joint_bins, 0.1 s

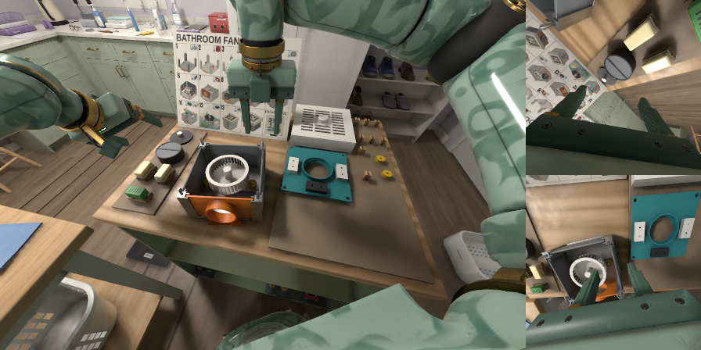R joints 119 30 -86 99 -117 124 47, 492 -114 1041, 0 0 -100, -34 -94 0, 50. L joints 98 46 -76 106 89 -81 -87, 628 168 993, 59 -26 -77, -4 94 -35, 92. Torso joints 234. Base. Head -17 50. Camera 186 -22 1263, 61 -19 -77, -29 -96 0

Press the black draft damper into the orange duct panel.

128 128 128 128 128 128 128 116 125 126 128 125 121 134 114 213 128 128 128 128 128 128
